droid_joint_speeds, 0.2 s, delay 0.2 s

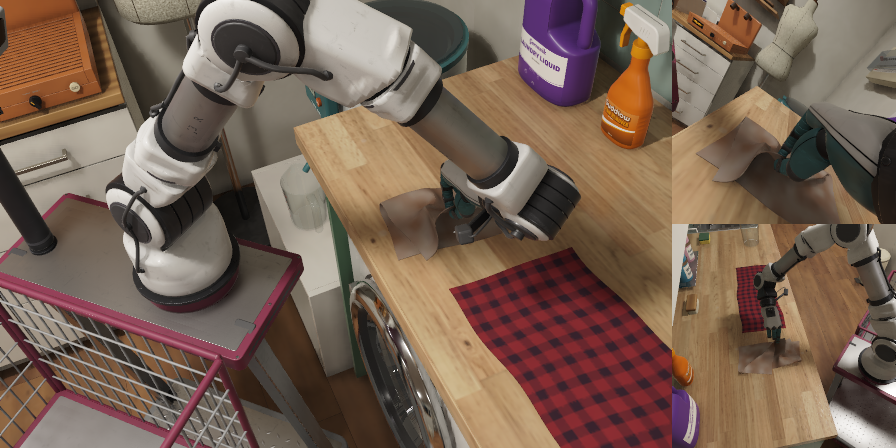R joints 99 32 21 109 35 79 -142, 450 -491 964, 24 24 -94, 67 66 34, 0, tips 16 39 123, 17 53 124, 6 45 63, -10 44 55. Camera -238 -686 1668, 61 35 -71, 40 -91 -11

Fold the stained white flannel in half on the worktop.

[0.00, 0.03, -0.01, 0.02, 0.00, -0.04, -0.03, 0.99, 0.000, 0.000, 0.000, 0.000, 0.000, 0.000, 0.000, 0.000, 0.000, 0.000, 0.000, 0.000]
